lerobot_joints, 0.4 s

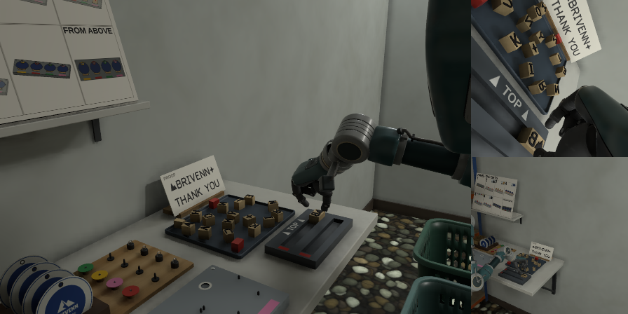R joints -30 25 15 127 0 -65 4, 338 -386 56, -4 -43 -90, 100 -9 0, 16, tips 15 25 125, 15 68 125, 7 43 74, -10 41 65, -21 39 59. Torso joints 780. Base. Camera 87 390 412, 49 -83 -29, -87 -50 -3
{"j1.pos": -30.2, "j2.pos": 24.6, "j3.pos": 15.4, "j4.pos": 126.8, "j5.pos": 0.5, "j6.pos": -65.1, "j7.pos": 3.7, "grip.pos": 17, "thumb_x.pos": 14.9, "thumb_y.pos": 24.8, "thumb_z.pos": 124.5, "index_x.pos": 15.4, "index_y.pos": 68.5, "index_z.pos": 125.3, "middle_x.pos": 6.6, "middle_y.pos": 43.3, "middle_z.pos": 74.1, "ring_x.pos": -10.3, "ring_y.pos": 40.6, "ring_z.pos": 65.5, "little_x.pos": -21.4, "little_y.pos": 39.1, "little_z.pos": 59.3, "t1.pos": 780.2, "forward.pos": 0.0, "left.pos": 0.0, "turn_left.pos": 0.0}

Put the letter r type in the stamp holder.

{"j1.pos": -35.8, "j2.pos": 34.0, "j3.pos": 18.3, "j4.pos": 126.1, "j5.pos": 16.3, "j6.pos": -55.4, "j7.pos": -3.8, "grip.pos": 16, "thumb_x.pos": 15.0, "thumb_y.pos": 25.5, "thumb_z.pos": 124.5, "index_x.pos": 15.3, "index_y.pos": 67.7, "index_z.pos": 125.2, "middle_x.pos": 6.5, "middle_y.pos": 43.4, "middle_z.pos": 74.3, "ring_x.pos": -10.3, "ring_y.pos": 40.6, "ring_z.pos": 65.1, "little_x.pos": -21.2, "little_y.pos": 39.1, "little_z.pos": 59.4, "t1.pos": 780.2, "forward.pos": -0.1, "left.pos": 0.1, "turn_left.pos": 0.0}
